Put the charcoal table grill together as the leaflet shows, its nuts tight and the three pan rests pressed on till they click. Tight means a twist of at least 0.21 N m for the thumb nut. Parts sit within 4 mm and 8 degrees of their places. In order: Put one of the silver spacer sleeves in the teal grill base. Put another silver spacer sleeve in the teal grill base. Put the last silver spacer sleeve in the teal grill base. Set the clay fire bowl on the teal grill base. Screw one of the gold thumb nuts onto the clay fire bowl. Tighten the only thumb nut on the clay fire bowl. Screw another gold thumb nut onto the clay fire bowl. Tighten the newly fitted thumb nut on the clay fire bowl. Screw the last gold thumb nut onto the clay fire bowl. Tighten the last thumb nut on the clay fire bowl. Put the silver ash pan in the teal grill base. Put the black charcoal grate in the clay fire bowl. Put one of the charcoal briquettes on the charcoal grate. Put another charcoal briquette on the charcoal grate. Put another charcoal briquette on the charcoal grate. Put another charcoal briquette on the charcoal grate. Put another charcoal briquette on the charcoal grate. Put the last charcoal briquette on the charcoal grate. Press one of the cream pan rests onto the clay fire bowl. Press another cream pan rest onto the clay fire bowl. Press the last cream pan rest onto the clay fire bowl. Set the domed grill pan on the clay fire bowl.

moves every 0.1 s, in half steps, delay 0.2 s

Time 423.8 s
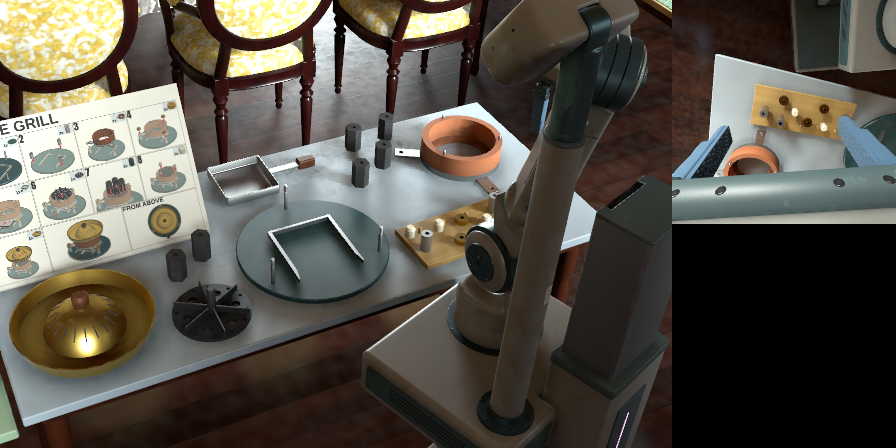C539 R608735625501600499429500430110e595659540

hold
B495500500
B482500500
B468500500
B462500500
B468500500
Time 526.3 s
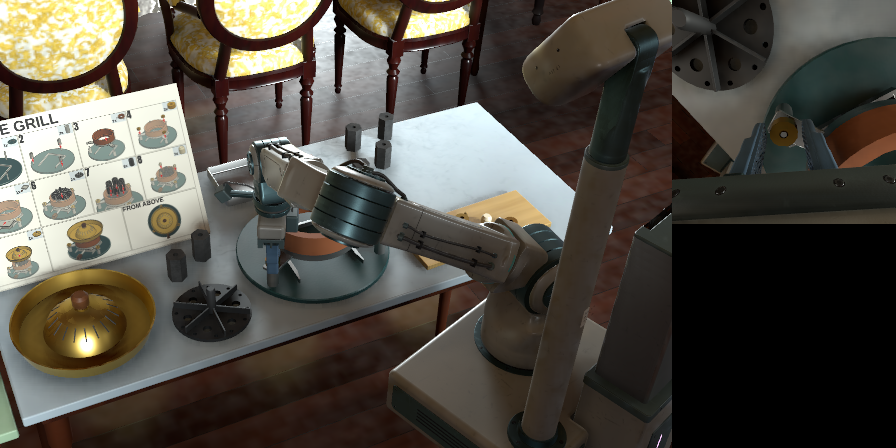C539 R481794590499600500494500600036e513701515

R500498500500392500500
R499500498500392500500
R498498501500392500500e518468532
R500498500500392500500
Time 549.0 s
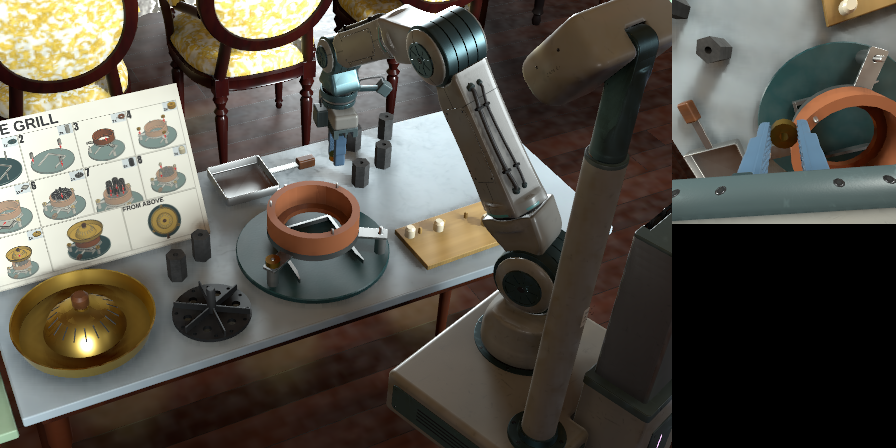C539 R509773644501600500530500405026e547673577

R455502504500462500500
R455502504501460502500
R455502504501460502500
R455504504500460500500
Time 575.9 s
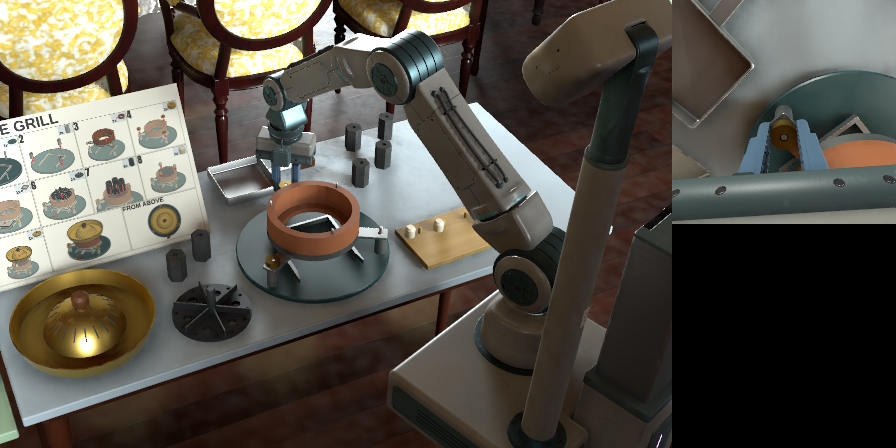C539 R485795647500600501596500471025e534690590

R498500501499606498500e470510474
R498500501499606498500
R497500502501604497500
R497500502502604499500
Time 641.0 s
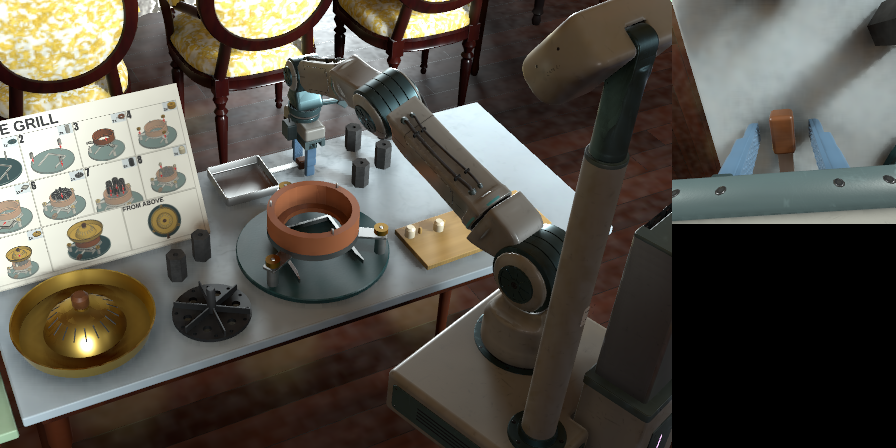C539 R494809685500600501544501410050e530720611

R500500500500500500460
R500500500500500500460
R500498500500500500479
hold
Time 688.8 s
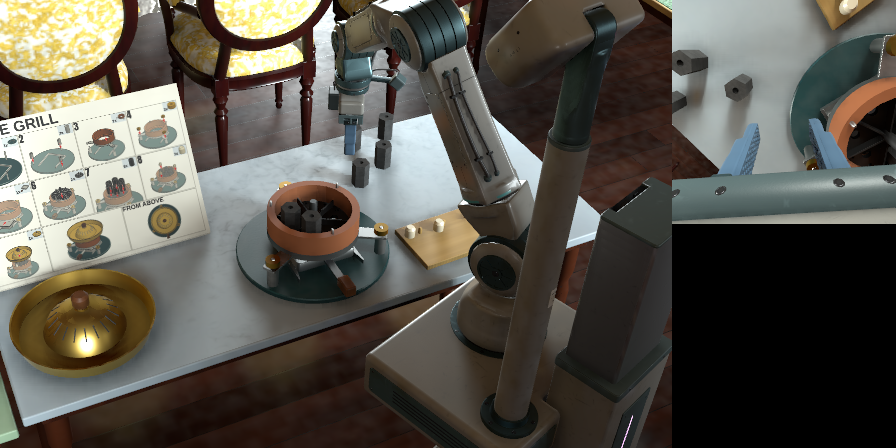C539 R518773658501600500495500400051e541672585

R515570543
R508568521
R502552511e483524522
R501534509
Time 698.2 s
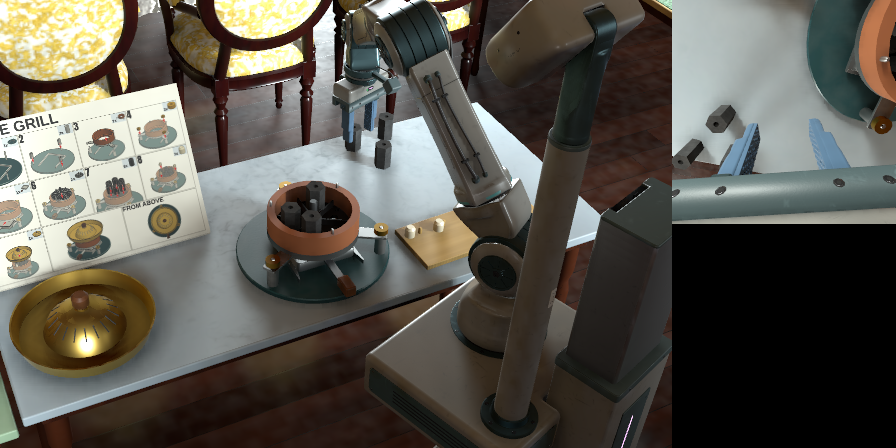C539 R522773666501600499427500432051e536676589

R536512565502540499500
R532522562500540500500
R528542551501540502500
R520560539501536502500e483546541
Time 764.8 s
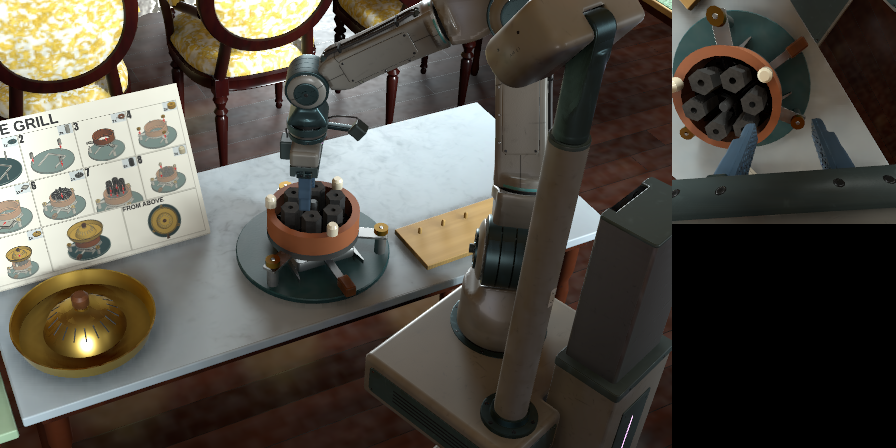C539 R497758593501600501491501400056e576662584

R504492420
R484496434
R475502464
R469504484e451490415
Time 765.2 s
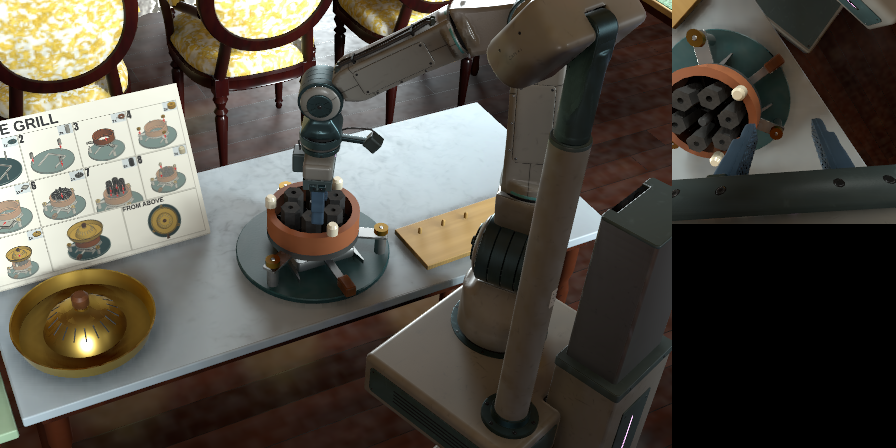C539 R502756580501600501491501400056e580659572

R469502491e438494364
R467502493e426508338
R465504494e433518379
R448510493
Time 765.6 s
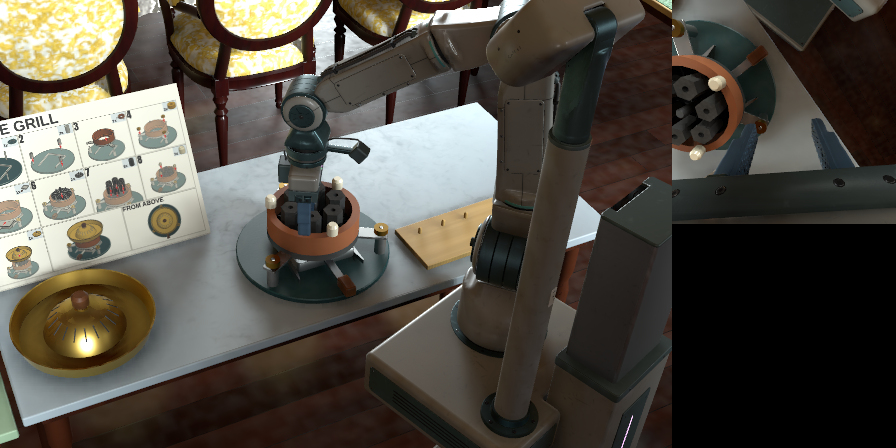C539 R496756574502600501491501400056e571657554

R425512490
R405518484
R397520482e397550454
R398520484
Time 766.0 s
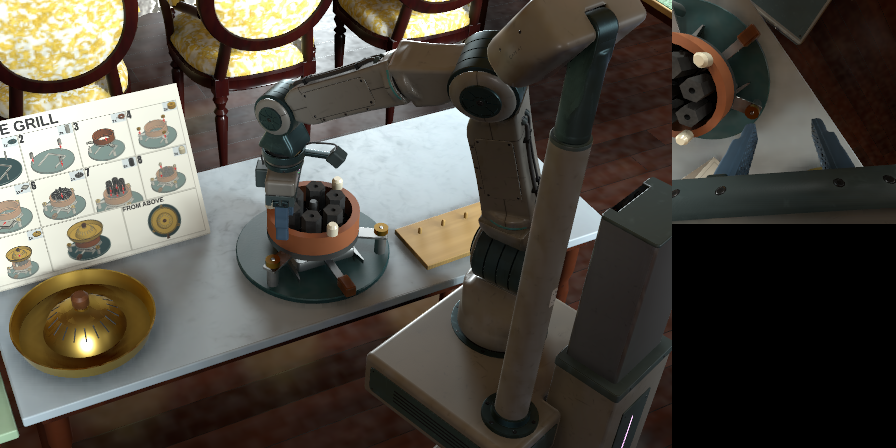C539 R486758573502600501491501400056e554662534

R398520484
R398518484
R399514486e421556491
R399514486
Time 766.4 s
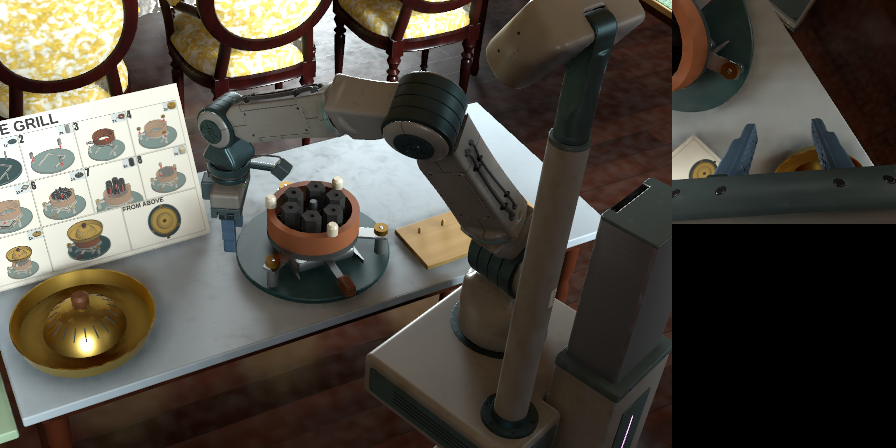C539 R464762569502600501491501400056e534673526

R398518484
R398518484
R399516486
R401514485e433574521
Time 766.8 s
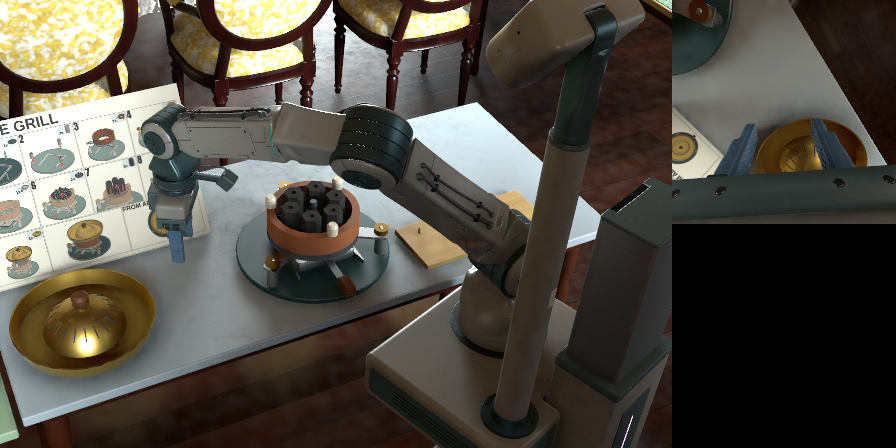C539 R443766566502600501491501400056e517686526

R401512485
R401518485
R403530488
R418546493
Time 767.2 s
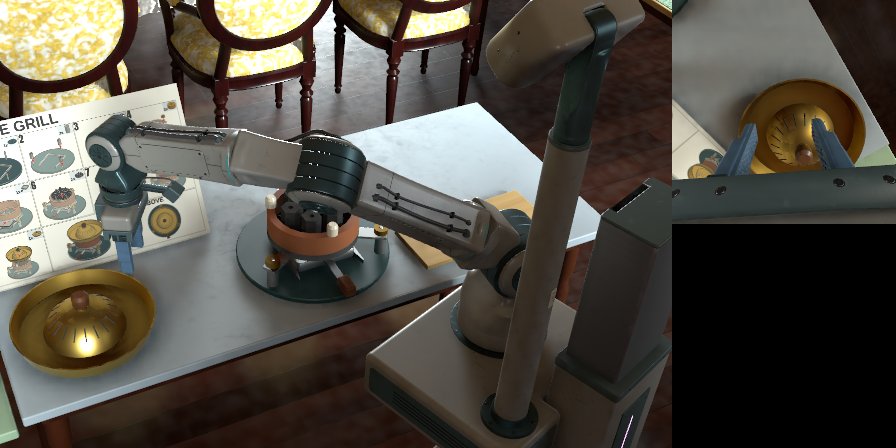C539 R422770563502600501491501400056e502701531

R441558497
R463554497
R478538499
R488520500
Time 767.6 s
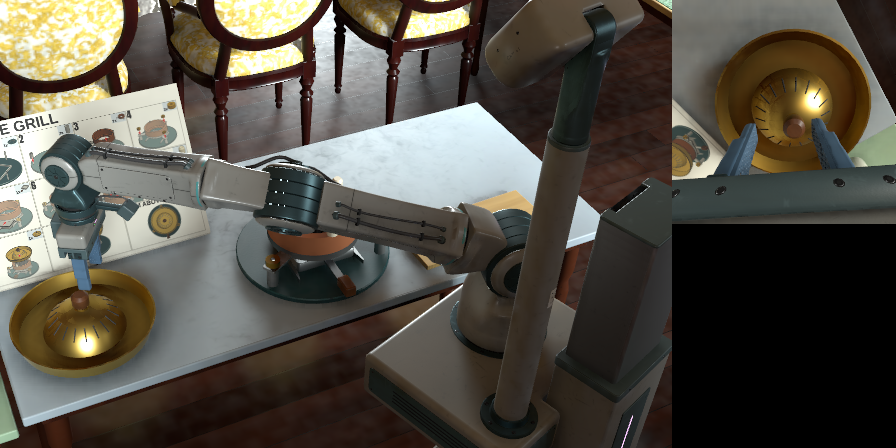C539 R405779561503600500491501400056e490721543

R494506499
hold
hold
hold
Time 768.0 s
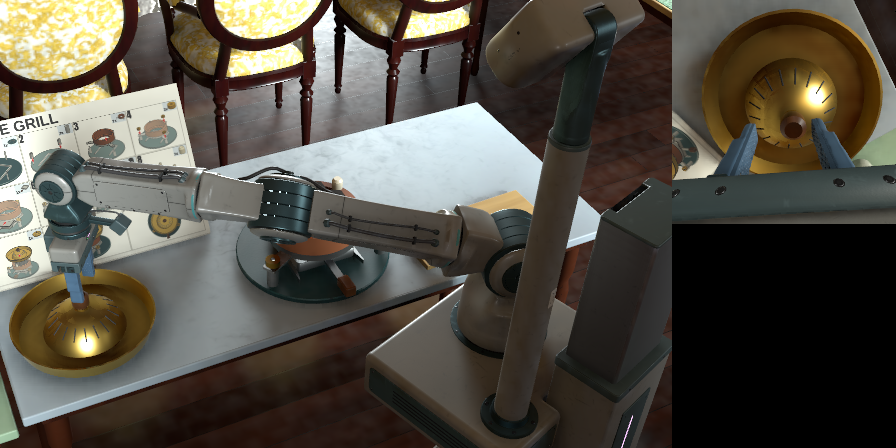C539 R402785561502600501491501400056e488728546

R500502500
R499506498
R497512495
R496516493
R496520493
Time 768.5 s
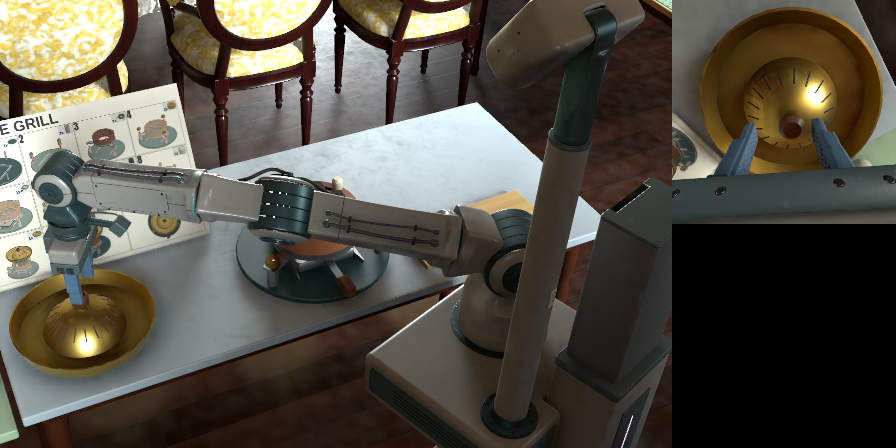C539 R402786561502600501491501400056e488728546

R496520493499500503500
R497522495
R498520497
R499516498
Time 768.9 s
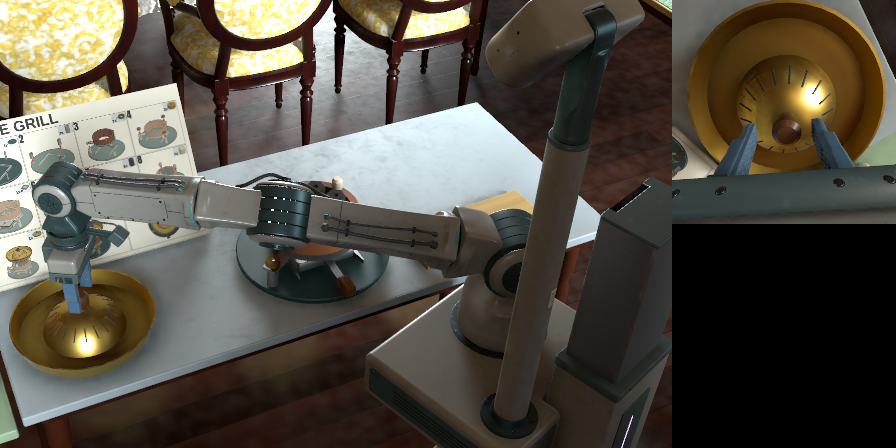C539 R401790559501600500491501400056e488730545

R499510498
R499504498
hold
hold
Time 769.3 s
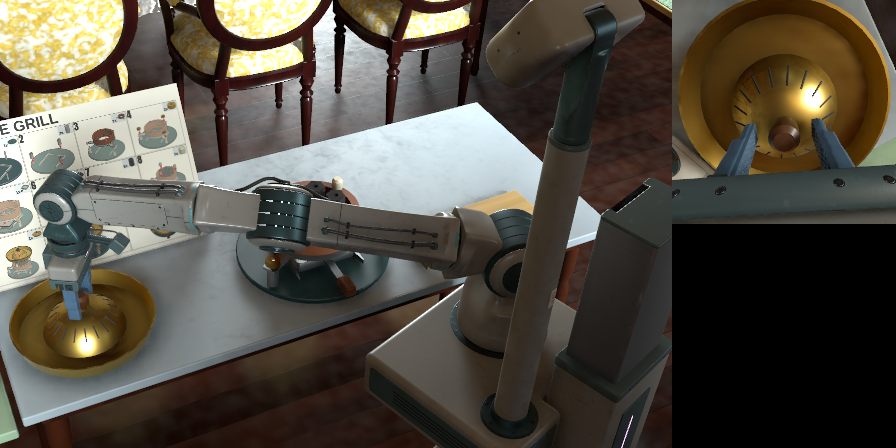C539 R401793559500600500491501400056e487731545

hold
R500500500500500500460
R500500500500500500460
R500500500500500500465
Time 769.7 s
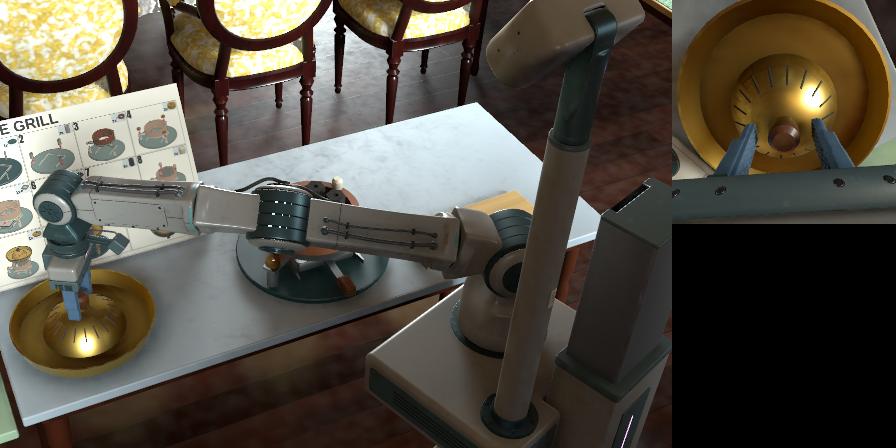C539 R400793559501600500491500400051e487731545

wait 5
R500492500
R502480499
R502460499
R506442498
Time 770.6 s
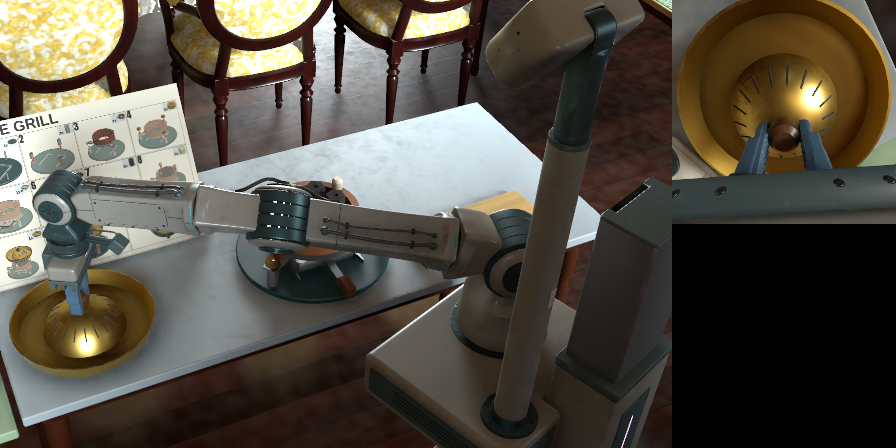C539 R400793559501600500491501400030e487732545

R517430504
R528426506e521440473
R540428510
R546436516
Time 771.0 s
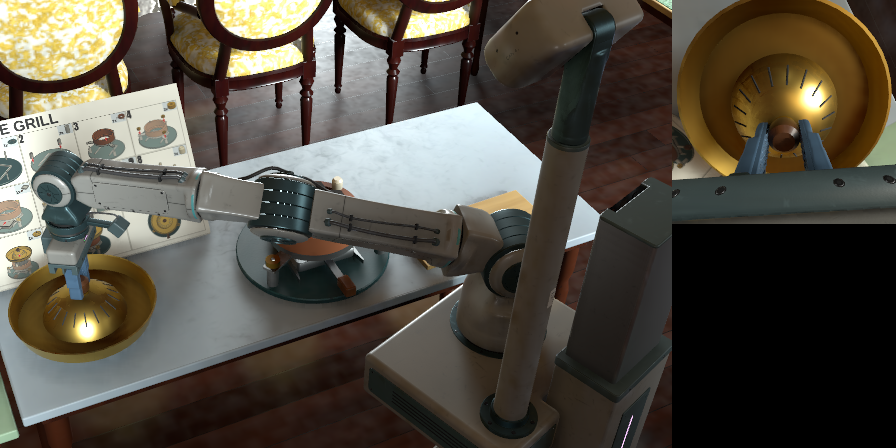C539 R402782559501600500491500400030e489726545

R548440520
R549440518
R550438516
R551438517
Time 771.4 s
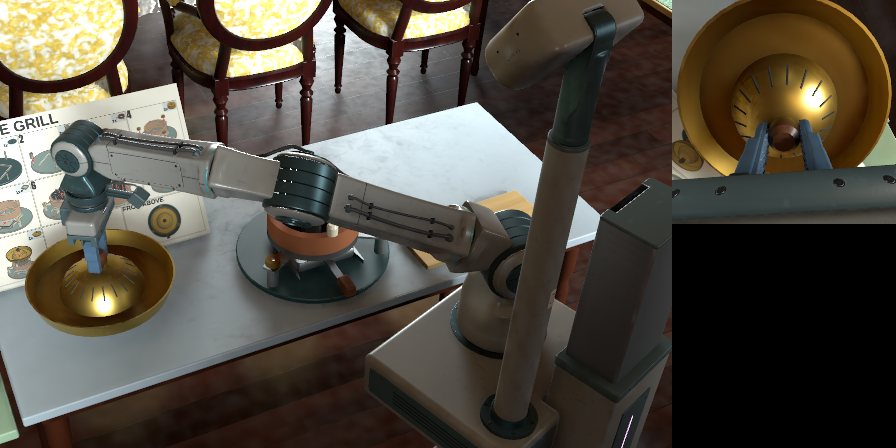C539 R411770562500600500491500400030e495712538

R553442521
R555448524e536448486
R558460528
R559474534
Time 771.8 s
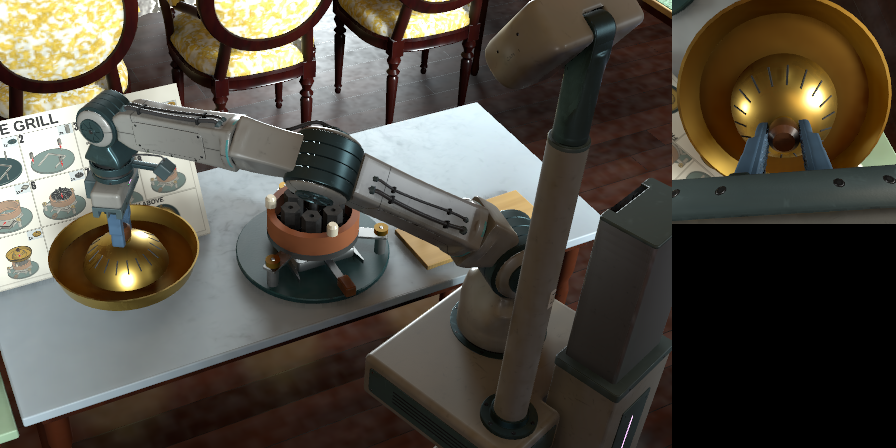C539 R421760566501600500491500400030e503699535

R562486539
R565492539
R567494538499500498500
R568492540e534466502
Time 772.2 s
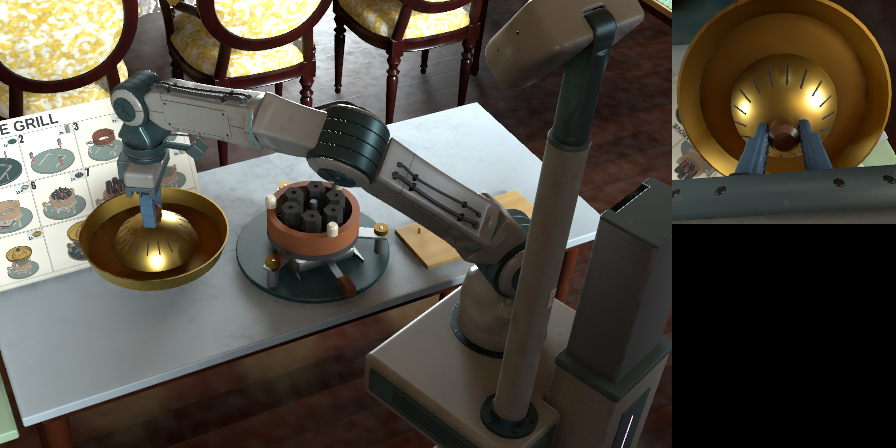C539 R435755573500600500491500400030e512689533

R566492541
R565494539
R565492539
R563490540
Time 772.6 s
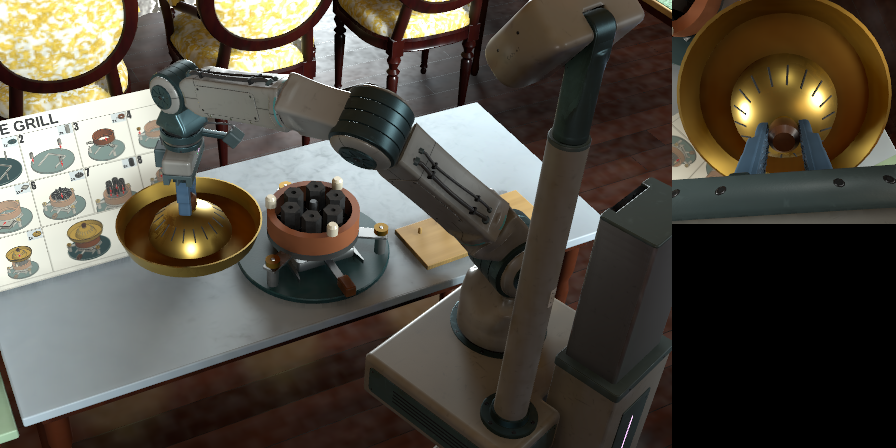C539 R447755581501600500491500400030e519681533

R562490539
R561494540e530478510
R561494544
R560494543
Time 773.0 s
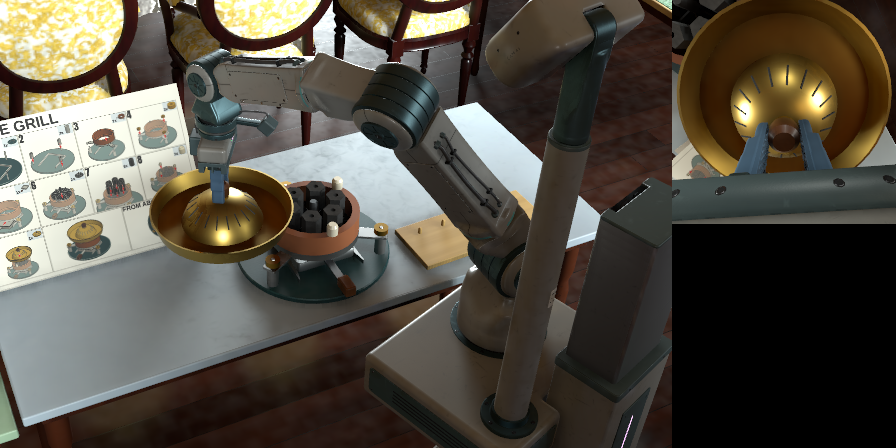C539 R461754590501600500491500400030e527674537

R563492543
R563494543
R562496541e525482517
R561498544
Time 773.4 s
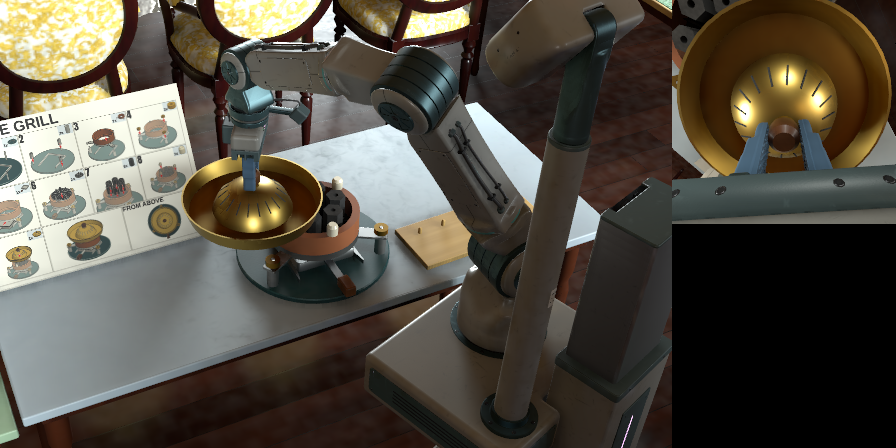C539 R474754599501600500491500400030e533670540

R560496543
R559494545
R559496545
R560500543
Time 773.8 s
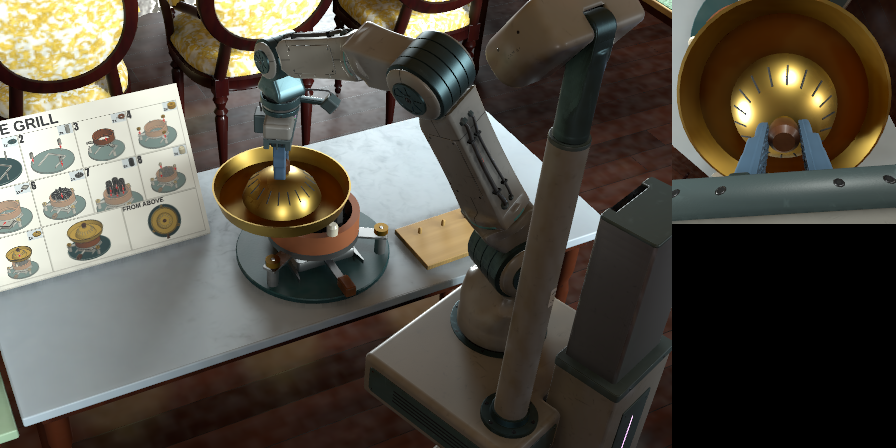C539 R487754608501600500491500400030e539666544

R550506535e511496514
R538512526
R517514513
R508512505
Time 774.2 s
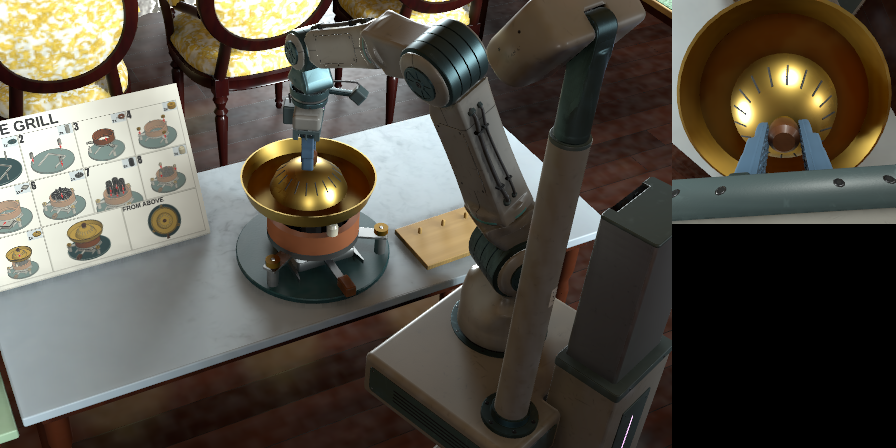C539 R498756616501600500491500400030e543664548

R502506499
hold
hold
hold
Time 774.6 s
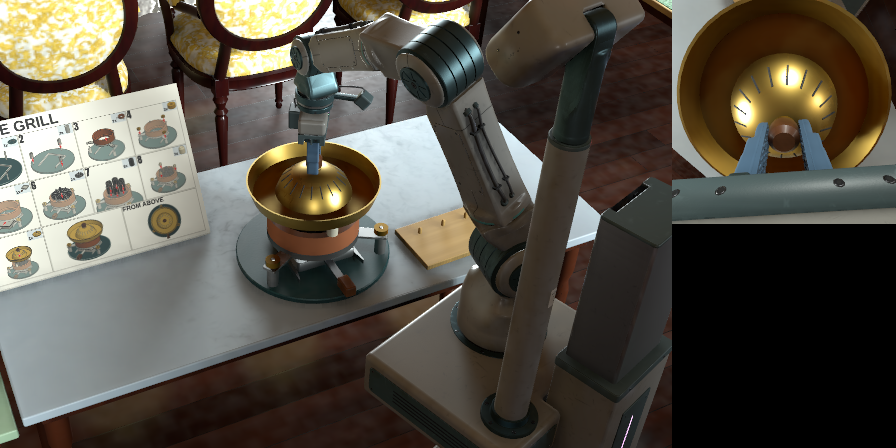C539 R499759617501600500491500400030e542665549

R500496500
R500498500
R500502500
R501504502
R501504502
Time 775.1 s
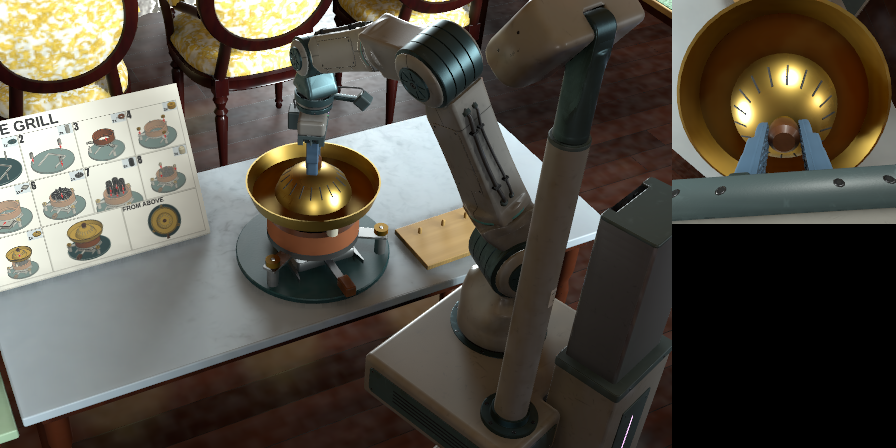C539 R499759617501600500491500400030e542665549

R501502502
R502500499
R502500499
hold
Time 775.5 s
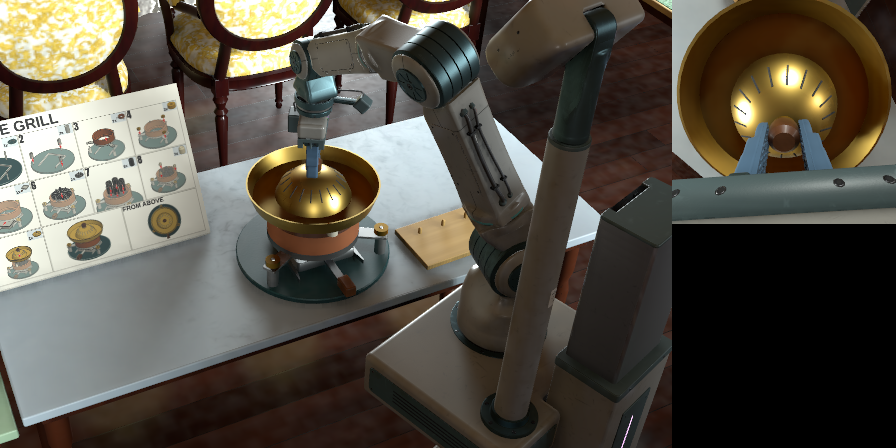C539 R499761617501600500491500400030e541665549

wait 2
R500496500
R502498499
R503500501
R503500501
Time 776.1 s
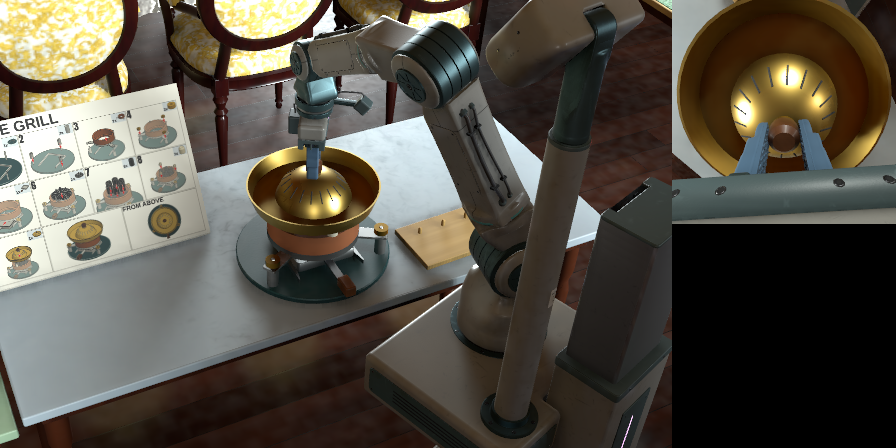C539 R499761617501600500491500400030e541665550

hold
R500498500
hold
hold
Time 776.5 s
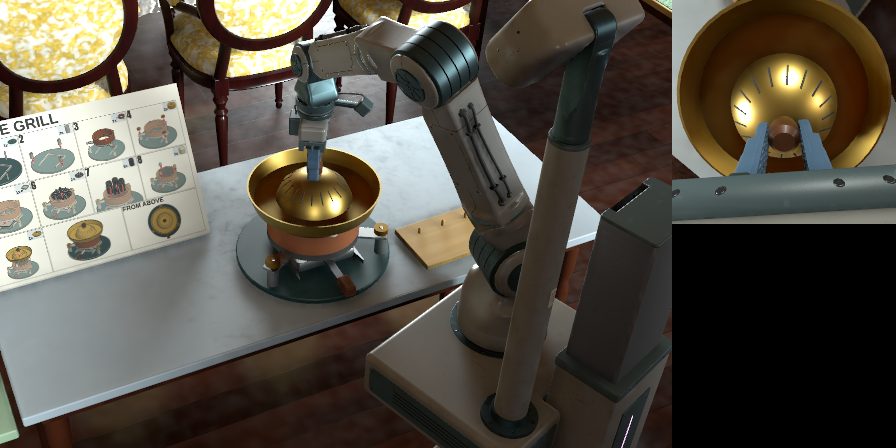C539 R500762617501600500491500400030e540665550

hold
R500498500
hold
R500500500
hold
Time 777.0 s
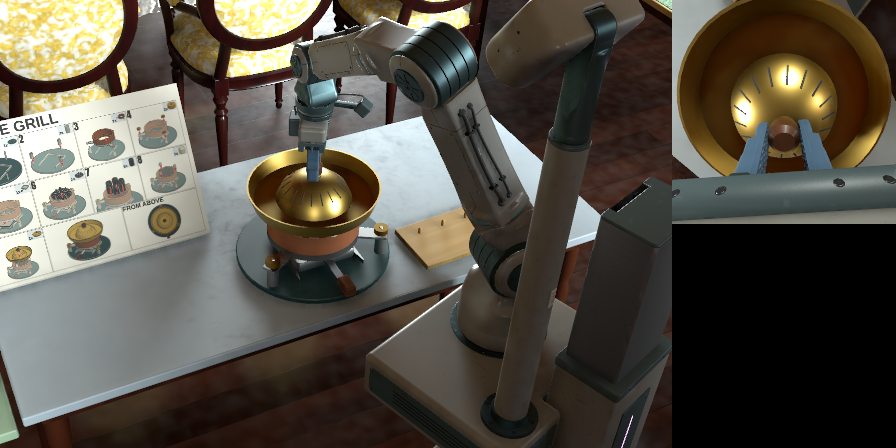C539 R500763617501600500491500400030e540666550

hold
R500504500500500500525
hold
R502502499499500498500
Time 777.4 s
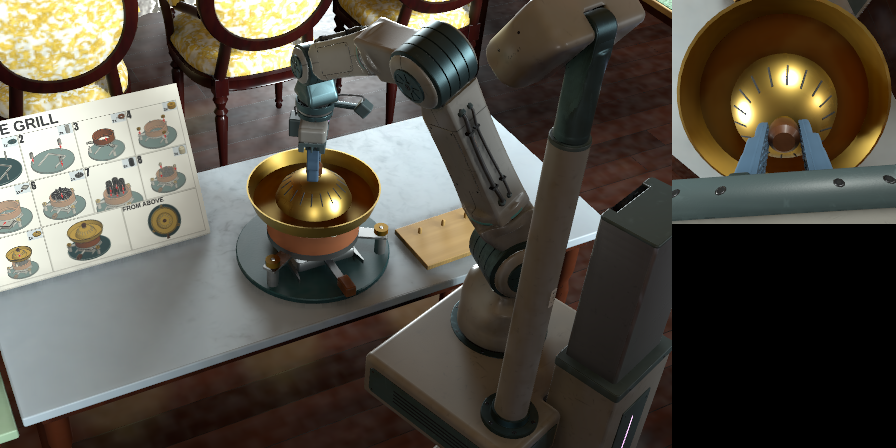C539 R500763617501600500491500400032e540666550

R502500499
hold
hold
R500492500
R500482500
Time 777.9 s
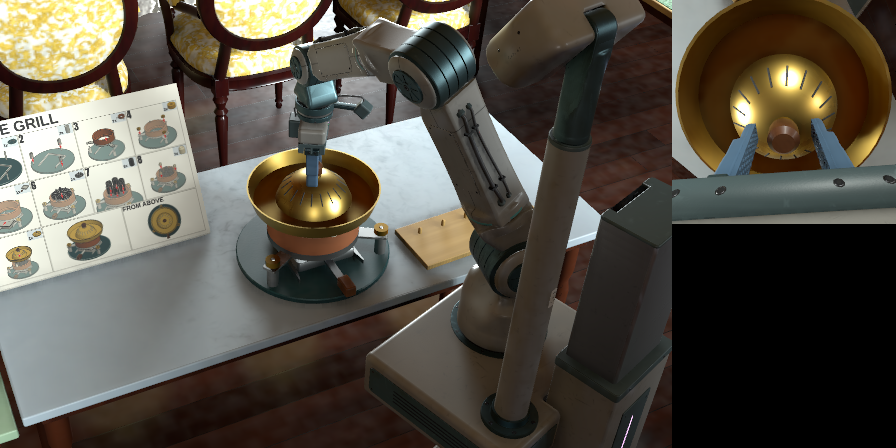C539 R500763617501600500491500400055e540666550

R500466500
R500452500500500500540
R504438500500500500540e535486495
R512432497500500500540
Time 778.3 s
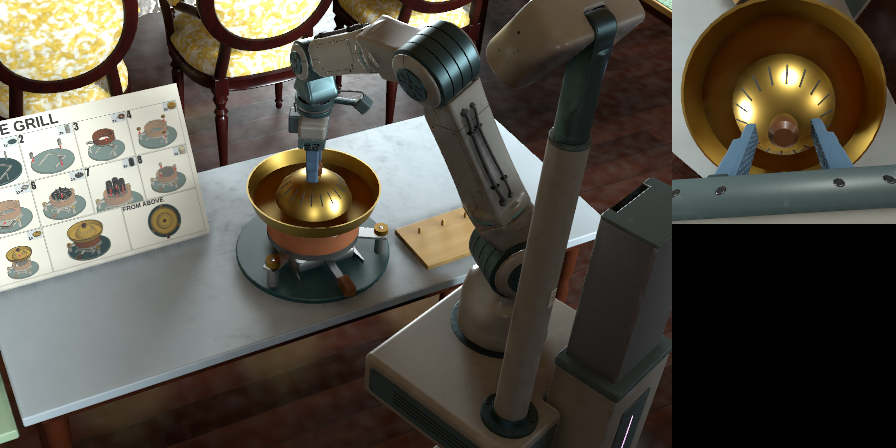C539 R499760617501600500491500400055e542665550

R525434494500500500520
R533436493
R540438492e588478520
R540442489
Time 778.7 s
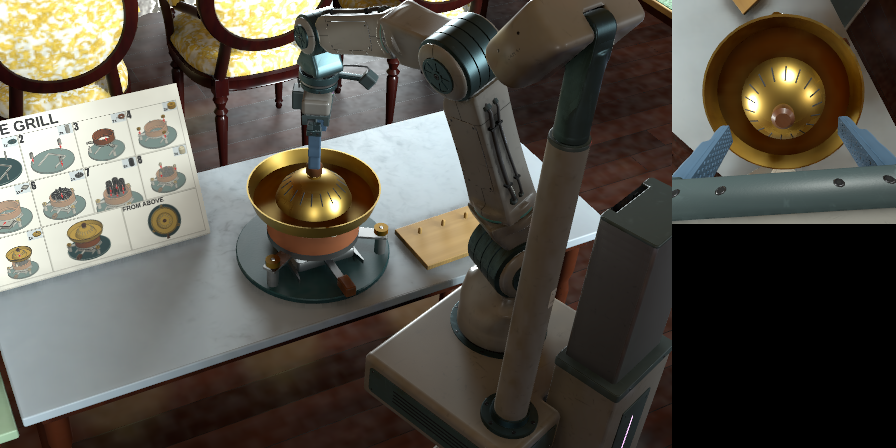C539 R502746617501600501491501400110e552661550

R537452491e639490592
R533460496e622504596
R525466498
R517476494
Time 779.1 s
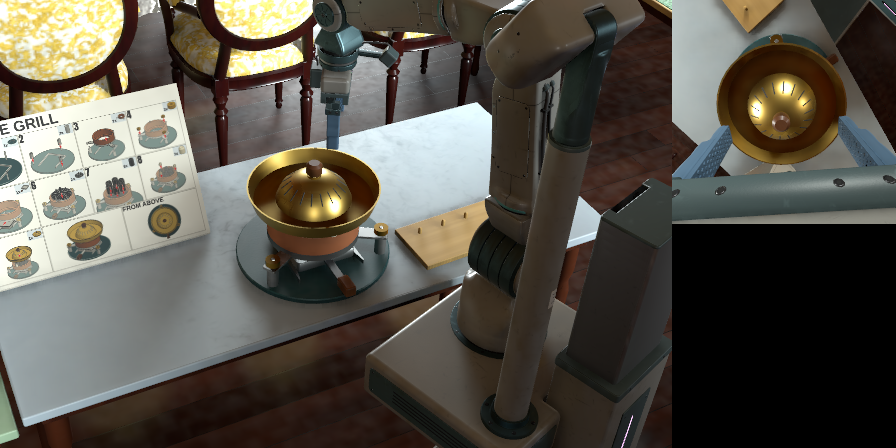C539 R510735614501600500491500400110e576657561

R510488496
hold
hold
hold
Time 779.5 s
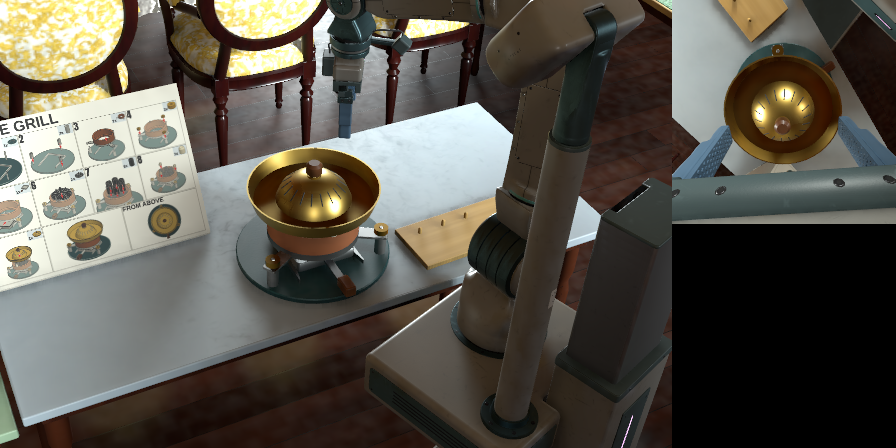C539 R514729614501600501491501400110e588659569

hold
hold
hold
hold
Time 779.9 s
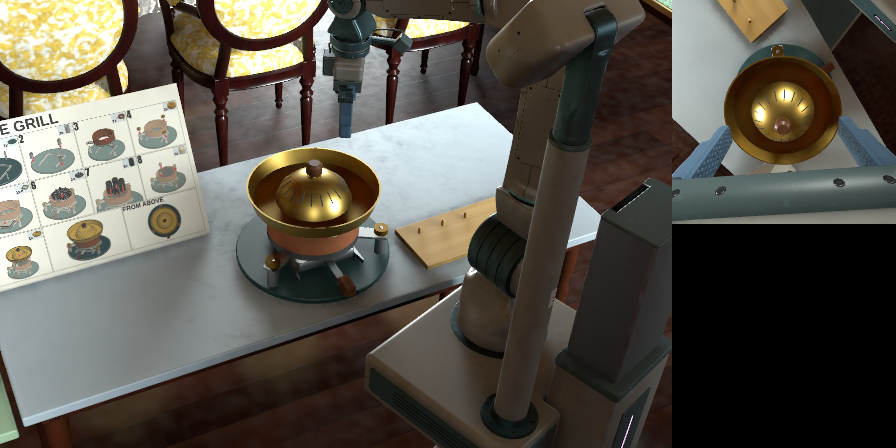C539 R514729614501600500491500400110e588659569

hold
hold
hold
hold
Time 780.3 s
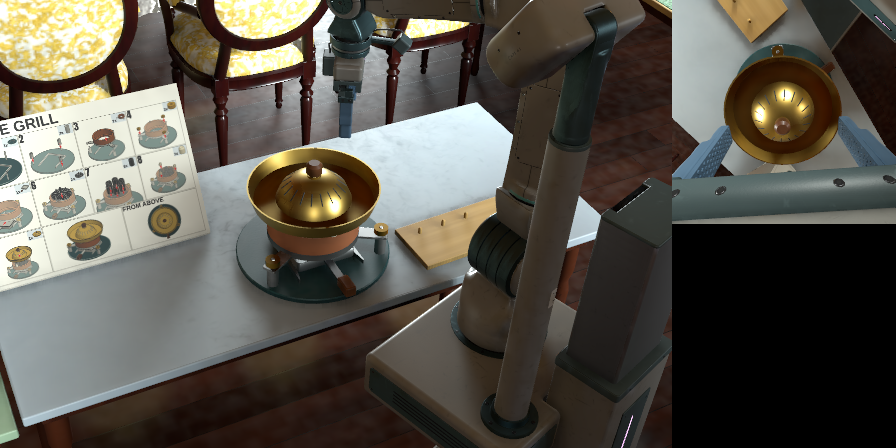C539 R514729614501600500491500400110e588659569

hold
hold
hold
hold
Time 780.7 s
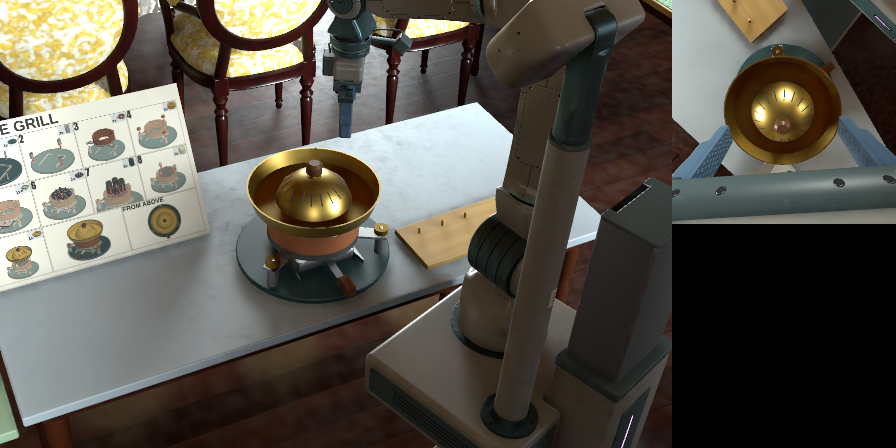C539 R514729614501600500491500400110e588659569

done
